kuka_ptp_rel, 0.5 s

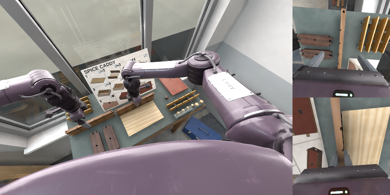R joints 79 6 -105 73 -71 -6 46, 478 8 75, 0 0 -100, -94 -35 0, 16. L joints 105 63 -125 117 -68 -3 70, 395 286 150, 0 -1 -100, 94 33 -1, 110. Torso joints 836. Base. Camera 125 -8 712, 52 -8 -85, -15 -99 0

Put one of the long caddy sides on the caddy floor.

R: PTP_REL {A1 -0.34, A2 -0.15, A3 -0.21, A4 -0.42, A5 0.34, A6 -0.13, A7 -0.25}
R: GRIP(0.0)
